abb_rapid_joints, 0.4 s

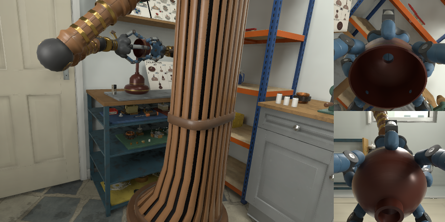R joints 95 54 -116 137 127 -45 -31, 395 -39 1189, 0 100 0, 70 0 71, 112, tips 0 -65 179, 65 0 179, 0 66 179, -66 -1 179. L joints 89 50 -116 138 119 -40 112, 396 -13 1192, 0 -100 0, 0 0 100, 108, tips 0 61 179, 64 0 179, 0 -67 179, -64 0 179. Torso joints 443. Base. Camera -639 834 1123, 66 -71 -24, -73 -69 6
T_ROB_R: MoveAbsJ [95.0,54.5,-116.1,136.6,127.4,-44.8,-30.8], vmax, fine, tool0;
T_ROB_R: g_MoveTo 111.8;
T_ROB_R: Set_thumb [0.0,-65.1,178.8];
T_ROB_R: Set_index [65.2,0.3,178.8];
T_ROB_R: Set_middle [-0.4,66.2,178.9];
T_ROB_R: Set_ring [-65.9,-0.7,178.8];
T_ROB_L: MoveAbsJ [89.2,50.5,-116.3,137.7,118.5,-39.9,111.8], vmax, fine, tool0;
T_ROB_L: g_MoveTo 108.1;
T_ROB_L: Set_thumb [0.0,61.0,178.6];
T_ROB_L: Set_index [64.0,0.0,178.9];
T_ROB_L: Set_middle [-0.1,-66.7,178.5];
T_ROB_L: Set_ring [-63.7,-0.2,178.6];
Set_torso [442.5];
Set_base [0.0,0.0,0.0];

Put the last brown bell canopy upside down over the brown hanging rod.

T_ROB_R: g_MoveTo 139.6;
T_ROB_R: Set_thumb [0.0,-79.1,178.9];
T_ROB_R: Set_index [80.0,0.3,178.9];
T_ROB_R: Set_middle [-0.4,80.1,178.9];
T_ROB_R: Set_ring [-79.8,0.3,178.8];
T_ROB_L: g_MoveTo 93.2;
T_ROB_L: Set_thumb [0.0,53.0,177.0];
T_ROB_L: Set_index [51.1,-0.1,176.9];
T_ROB_L: Set_middle [-0.1,-54.0,176.7];
T_ROB_L: Set_ring [-50.9,-0.2,176.6];
Set_base [0.1,-0.1,0.0];
